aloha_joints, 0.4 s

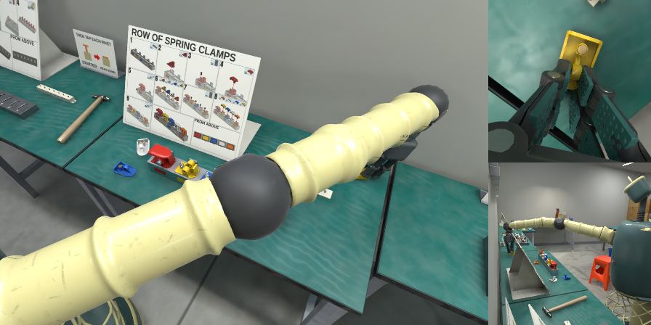R joints 104 27 31 29 -32 -86 -143, 982 -519 26, -9 10 -99, 74 68 0, 11. Torso joints 465. Base. Camera 377 -571 637, 48 42 -77, 67 -74 1
[1.814, 0.466, 0.544, 0.504, -0.566, -1.493, -2.499, 0.10, 0.465, 0.000, 0.000, 0.000]

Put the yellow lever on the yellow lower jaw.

[1.819, 0.466, 0.543, 0.507, -0.566, -1.496, -2.498, 0.00, 0.465, 0.000, 0.000, 0.000]
